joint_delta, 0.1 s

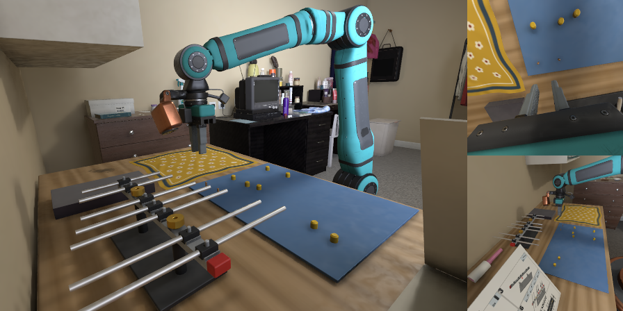R joints 27 7 100 0 73 -16, 647 -294 137, 0 0 -100, 19 98 0, 26. Base. Camera 1112 200 303, -75 -60 -27, -62 79 -3

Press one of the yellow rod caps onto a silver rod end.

R520441579499483481500 B500500500
